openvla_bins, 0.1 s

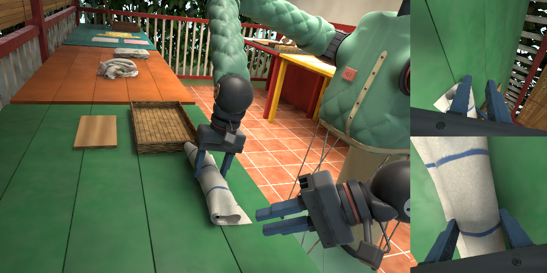R 13 91 703, -24 89 40, -93 -10 -35, 59. L 103 144 468, -87 32 37, -43 -85 -29, 22. Camera 1226, 11 -89 -44

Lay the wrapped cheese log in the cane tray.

129 128 128 125 122 141 128 128 128 128 128 128 128 51
